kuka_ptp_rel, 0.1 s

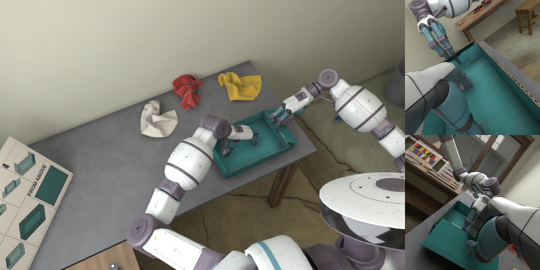R joints 68 39 -35 87 111 -81 -73, 696 -146 832, -6 44 -90, -13 89 44, 12, tips 23 44 150, 29 74 152, 6 79 153. L joints 74 37 -55 101 77 -67 -35, 673 37 760, 1 -2 -100, -13 99 -2, 111, tips 21 8 153, 30 -123 155, 6 -123 153. Torso joints 404. Base. Camera 47 354 2007, 51 -12 -85, -29 -96 -4

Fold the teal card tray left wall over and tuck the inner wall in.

R: PTP_REL {A1 0.13, A2 0.10, A3 -0.08, A4 0.00, A5 -0.26, A6 -0.10, A7 -0.02}
R: GRIP(18.0)
L: GRIP(108.9)
